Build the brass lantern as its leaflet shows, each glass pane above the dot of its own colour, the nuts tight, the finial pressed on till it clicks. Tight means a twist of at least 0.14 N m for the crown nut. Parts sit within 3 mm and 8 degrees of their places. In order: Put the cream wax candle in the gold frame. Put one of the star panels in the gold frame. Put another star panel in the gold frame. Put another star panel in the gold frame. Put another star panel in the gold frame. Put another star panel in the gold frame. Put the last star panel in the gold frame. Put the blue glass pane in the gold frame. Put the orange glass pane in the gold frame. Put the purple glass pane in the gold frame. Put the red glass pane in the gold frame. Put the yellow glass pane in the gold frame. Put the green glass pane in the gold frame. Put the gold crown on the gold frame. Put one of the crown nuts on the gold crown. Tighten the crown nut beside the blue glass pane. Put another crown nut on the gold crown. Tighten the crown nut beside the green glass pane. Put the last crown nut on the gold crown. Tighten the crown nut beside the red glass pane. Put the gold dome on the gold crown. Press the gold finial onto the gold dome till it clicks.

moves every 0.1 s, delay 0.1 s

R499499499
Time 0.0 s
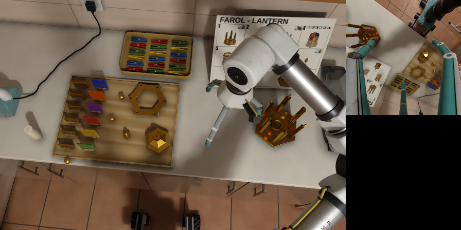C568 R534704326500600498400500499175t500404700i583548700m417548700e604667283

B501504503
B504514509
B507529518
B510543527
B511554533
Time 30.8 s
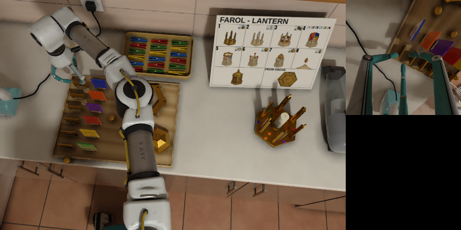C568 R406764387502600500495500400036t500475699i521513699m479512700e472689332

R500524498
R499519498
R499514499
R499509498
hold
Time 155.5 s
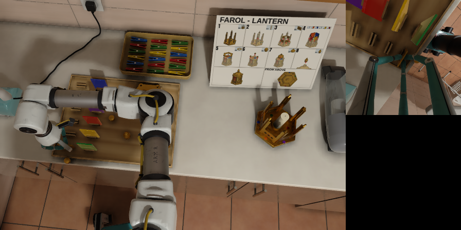C568 R401774323501600500496500400006t500489700i506504700m491505700e486701331

Rt500508497i491495496m509494496
Rt500513495i486491493m515491493
Rt500514495i485490493m516491493
hold
R499496499
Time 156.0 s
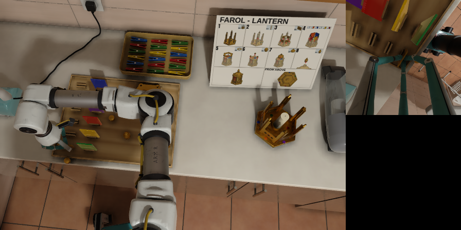C568 R401774323501600500496500400000t500491698i504503699m495503698e486701331

R499491499t500512496
R499486499
R499482498
R499477498
R499472499
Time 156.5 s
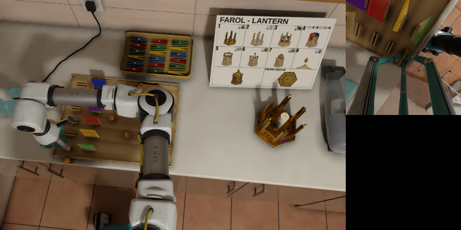C568 R401769323501600500496500400000t500491698i504503699m495503698e486699331

R499465499
R499457499
R498454499
R498454498
R499463498
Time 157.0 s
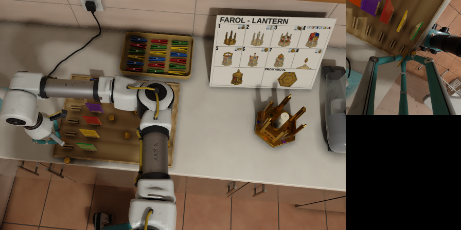C568 R401754323501600500496500400000t500491698i504503699m495503698e486692333

R499472498
R499482499
hold
hold
hold
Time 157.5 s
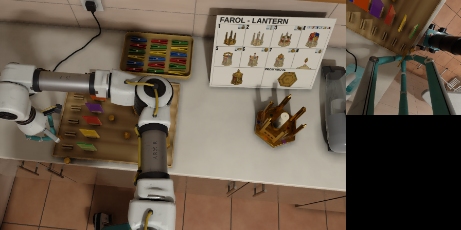C568 R400745323501600500496500400000t500491698i504503699m495503698e485687334

hold
R506498500500501500500
R514498501
R527496502500503500500
R538496503500503500500
R550494505500505499500
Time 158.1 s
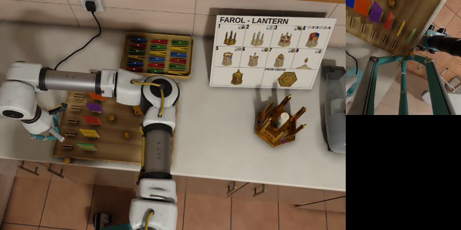C568 R406744324501600500494500400000t500491698i504503699m495503698e489687334

R559493507500505499500i486489493
R565492508500506499500
R567492508500506500500
R568492508500506500500
R568492508499506499500
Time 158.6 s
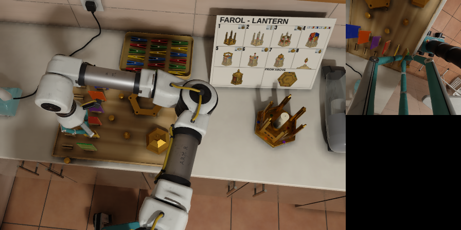C568 R431742327501600500486500401000t500491699i504503699m495503698e513686330

R567492508499506499500
R567492508500506499500
R567492508500506499500e561491461
R567492508500506499500e558490458
R567492508500506499500e555490455
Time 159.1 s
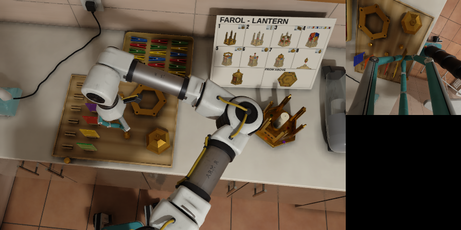C568 R463739332501600500476500403000t500491699i504503699m495503698e545683315

R567493508500506499500e551491453
R567492509500506499500
R567492509500506499500
R567492509500506499500
R567492508500506500500
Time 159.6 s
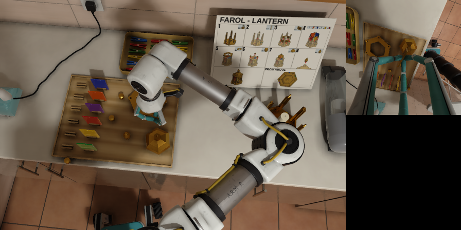C568 R488736337501600499469500405000t500491699i504503699m495503698e561680300

R567492508500506500500
R567492508500506499500
R567492509500506499500
R567492509500506499500
R567492509501506499500
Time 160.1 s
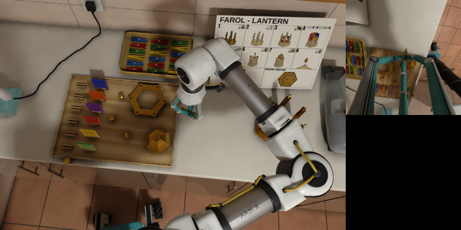C568 R519733342501600499460499408000t500491699i504503699m496503698e574676279

R567493508501506499500
R567492508501506499500
R567492508500506499500
R567491508500506499500
R567492508500506499500
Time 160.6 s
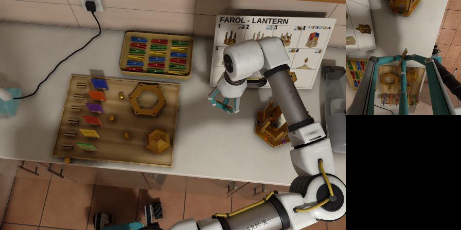C568 R545731346501600499453500412000t500491699i504503699m496503698e578675270

R567492508500506499500
R567493508500506499500
R567496508500506499500i485491493
R567498508499506498500
R568500509499506497500e496498514
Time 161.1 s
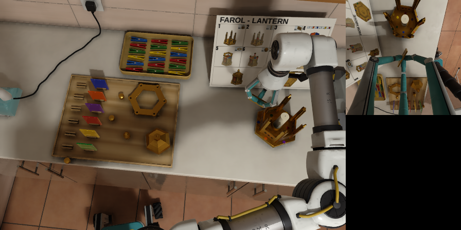C568 R576729351501600498445499417000t500491698i504503699m496503698e579674267

R567500509498505497500e494499520
R564500509498505497500e491499525
R560501508498505497500
R550503507499504497500
R539507505500503498500
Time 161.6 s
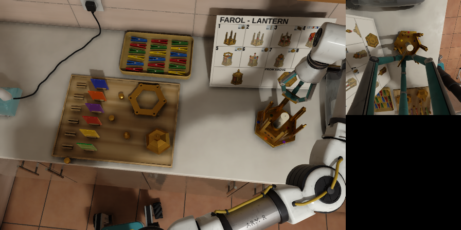C568 R603730356503600494439498421000t500491698i504503699m496503698e575674277

R523513503500502498500
R511519500
R502521499
R500518499
R499510498
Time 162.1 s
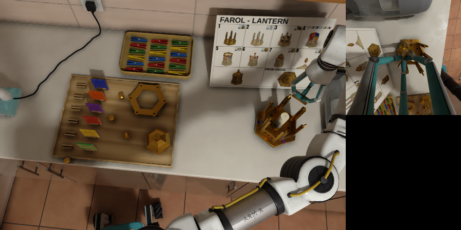C568 R609737357505600494437498422000t500491698i504503699m496503698e574675279

R498504498
hold
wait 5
R498497499
hold
hold
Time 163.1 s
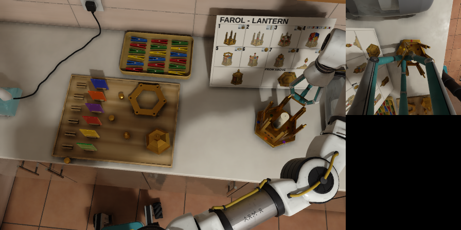C568 R609739357505600494437498422000t500491698i504503699m496503698e574675279

R498498498
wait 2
R498499496501501500500
R497500495501502500500
R498500495
R498500496
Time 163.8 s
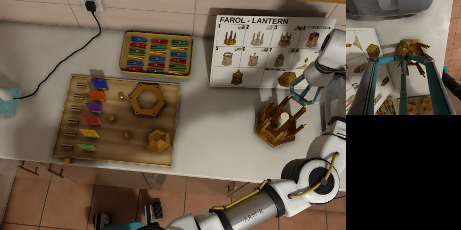C568 R609739356505600495436499423000t500491698i504503699m496503698e575676278

R499501497500501500500
R498501498
R498501498
R498501498
R498501498
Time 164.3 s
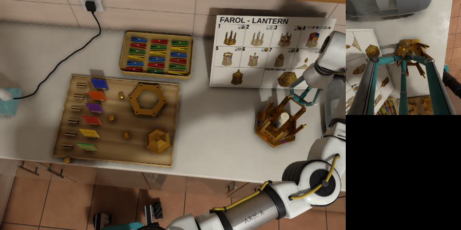C568 R608740356505600495435499424000t500491698i504503699m496503698e575676277

hold
R498500499
hold
hold
R498499499
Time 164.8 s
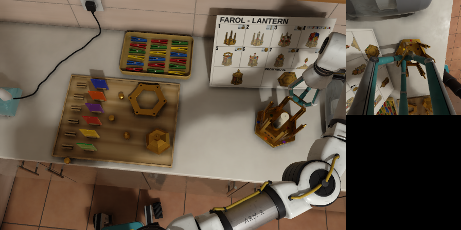C568 R608741356505600495435499424000t500491698i504503699m496503698e575676277

R498500498501500500500
R498501498
R499502497502500501500
R500503497502500502500
R501504497503500503500
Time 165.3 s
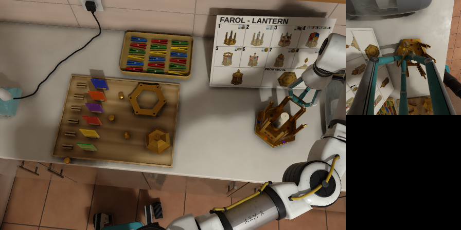C568 R608742356504600496435499424000t500491698i504503699m496503698e575676276

R501505496503500503500
R500505497503500503500
R499505497
R499504497
R499502498501500501500
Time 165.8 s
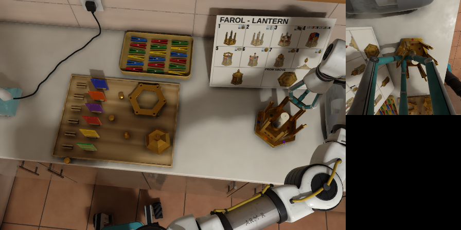C568 R609745355500600499435499424000t500491698i504503699m496503698e576677274

R499501498
R498499498
hold
R498498498
hold
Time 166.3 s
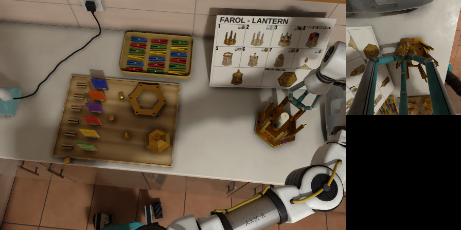C568 R609746355499600500435499424000t500491698i504503699m496503698e576677274

hold
R499501499499500500500
R499503500498500500500
R498506500
R498508499499500499500
R498509498501500498500
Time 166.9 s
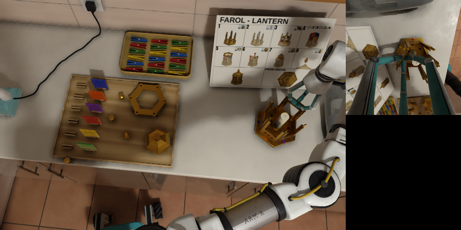C568 R609748356499600498435498424000t500491698i504503699m496503698e575677276

R498509498
R498510498502500498500
R498511498502500498500
R498513498503500498500
R498513497503500498500
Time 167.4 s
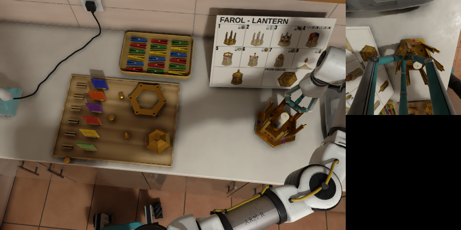C568 R609753356502600500435502424000t500491698i504503699m496503698e576678273

R498514498
R498515498
R498515499
R498515498
R498514498
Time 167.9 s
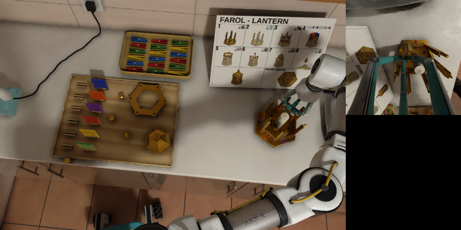C568 R609760356503600502436503424000t500491698i504503699m496503698e577679272

R499514498
R498514498
R498514498
R498513499
R498511499
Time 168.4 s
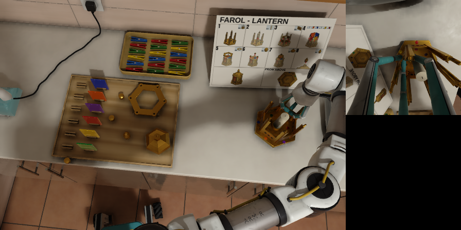C568 R609767355503600502436503424000t500491698i504503699m496503698e576681273

R498510499
R499509498
R499507498
R499505498
hold
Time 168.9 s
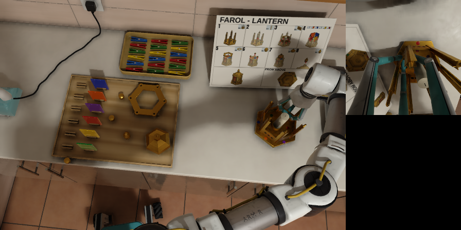C568 R609771356503600502436503424000t500491698i504503699m496503698e576682274

R499501498
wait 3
Rt500506498i492495497m507496497
R499500499t500499500i500500501m500500501
Ri501500500m499500500
Rt500499500i501501500m499501500
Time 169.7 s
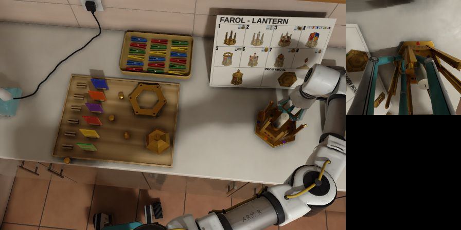C568 R609772355503600502436504424001t500491699i504503699m495504698e576682274

Rt500499500i501501499m499501499
R498498498
Rt500495500i505502500m495502500
Rt500494500i508503500m494503500
Rt500496500m494502501
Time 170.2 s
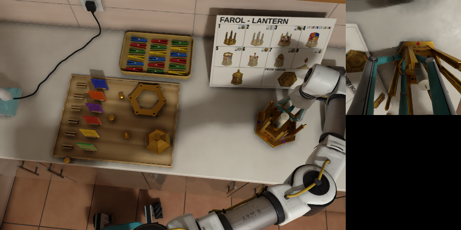C568 R609772356503600502436504424011t500486699i508506699m491506698e576682274

Rt500500501i504502501m497501501
R499497499t500501501m498501501
hold
R499493499
R498488498
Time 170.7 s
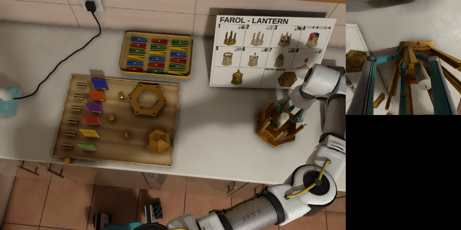C568 R609772356503600502436504424019t500484700i514508700m486508699e576682274

R498478498
R498468498
R499459498t500499500i501500500
R498452499m499500500
R498449498
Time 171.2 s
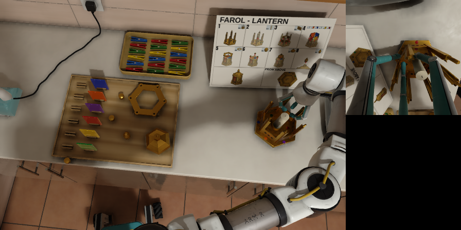C568 R609761356503600502436504424020t500484700i514508700m486508699e577679272

R498446499
R498448498
R498452498
R498461498
R499470498
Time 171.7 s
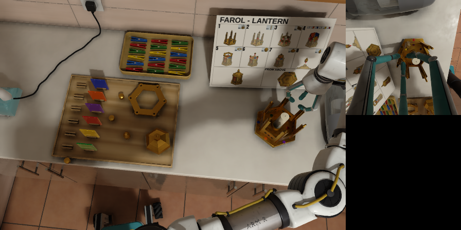C568 R609742356503600502436504424021t500483700i515508700m485508699e577676271

R499480499
R499488499
hold
hold
hold
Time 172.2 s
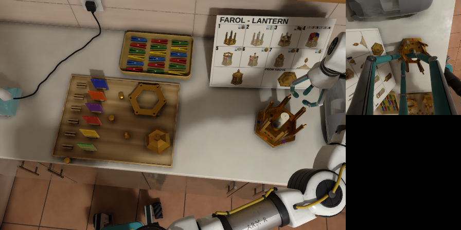C568 R609734356503600502436504424021t500483700i515508700m485508699e577674272

R492498499500499500500t500499500m500501500
R484498501i501501500m499501500
R471497503499497500500
R460496505499496500500t500499500
R447495508499495501500
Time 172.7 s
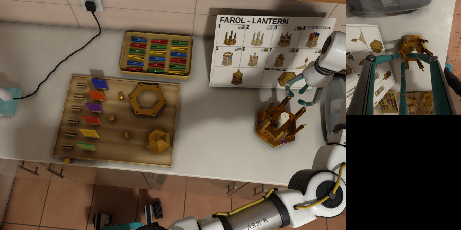C568 R601734357503600501438503422023t500482700i516509700m484509699e577675272

R438494510499494501500t500499500i501501500m499500500
R432493511499493502500
R430493511498493502500t500499500m499501500
R429495511498493502500
R429498512499493501500i501500500m499501500
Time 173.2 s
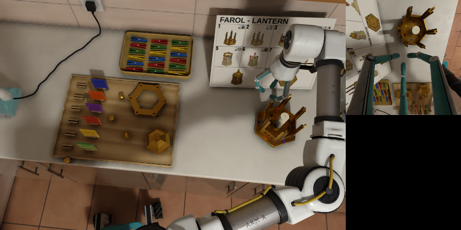C568 R575732361502600500445501416026t500481700i517510700m483510699e575676276

R429501512500492501500
R429503512500492500500e489505524
R429503511500493501500
R429503512500493500500t500499500m499500500
R428503511500493501500
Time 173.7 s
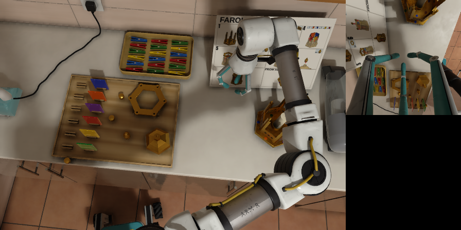C568 R549733365502600500453500412027t500480700i517510700m483510700e572678283

R428504511500493500500
R429504511500493501500
R430503510500493500500t500499500i501501500
R430504510500493500500
R429504511500493500500
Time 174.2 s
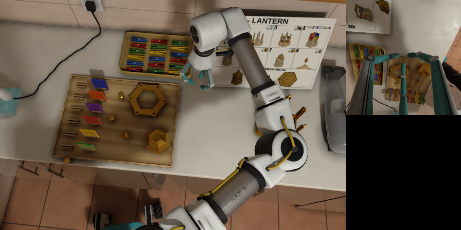C568 R517735371502600499464500407029t500479700i518511700m482510700e560683300

R429504512500493501500
R429503513500493501500t500499500i501501500m499501500
R430502512500493500500
R430503511500492500500m499501500
R430503510500492500500
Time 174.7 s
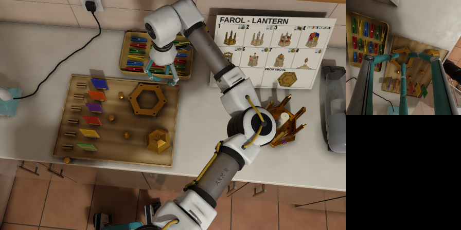C568 R490737375502600499473500404032t500478700i519511700m481511700e547685312

R429504510501493500500
R429503511501493500500
R429503511501493500500t500499500i501500500m499500500
R430504511501493500500
R430504511501493501500
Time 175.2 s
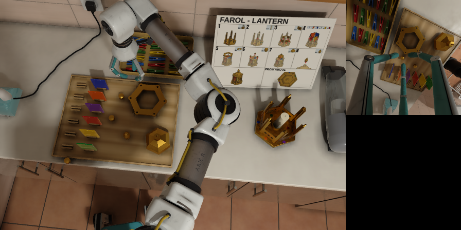C568 R461739380502600499483500401033t500477700i520512700m480511700e526687325

R431505511501493501500
R433506511501493500500
R440508509500494500500
R449509507500495500500
R466511504
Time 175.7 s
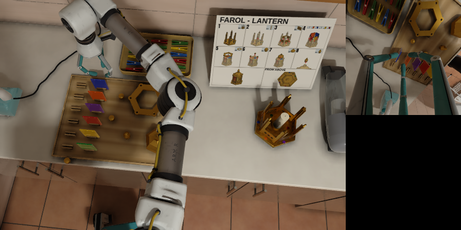C568 R432743385502600499493499400034t500477700i520512700m480511700e497686333

R480512502501498500500
R492509500
hold
hold
hold
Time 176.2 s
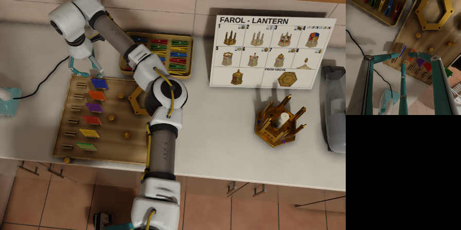C568 R427746386502600499495499400034t500477700i520512700m480511700e493687333

R499504498
R499509498m501500500
R499517498
R499522499t500501500i499499500
R499525499
R499526499t500502499i497499499m501499499
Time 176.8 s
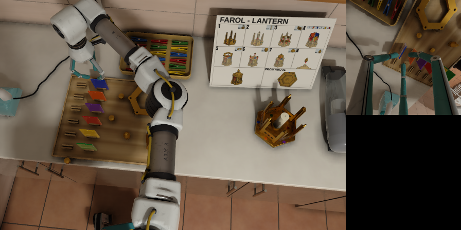C568 R427752386502600499495499400033t500477700i520511700m481511700e493690333

R499525498i499499500m501499500
R500523498i498499500
R499518499t500505499i494496498m505497499
R500514498t500501500i500500499m501500500
R499508498i501501500
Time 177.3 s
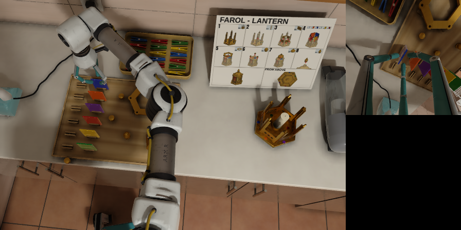C568 R427762386502600499495499400023t500481699i515508699m484509699e493695332

Rt500498501
hold
Rt500502500i498499500m502499500
Rt500505500i496498500m504497500
Rt500505500i496498500
Rt500505500i496498500m504497500
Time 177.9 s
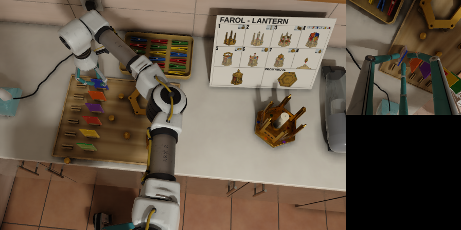C568 R427764385502600500495500400023t500482699i516509699m484509699e493695332

Rt500505500i496497500m504498500
Rt500505500i496497500m504498500
Rt500505500i496498500m504498500
Rt500505500i496498500m504498500
Rt500501500i496498500m504497500
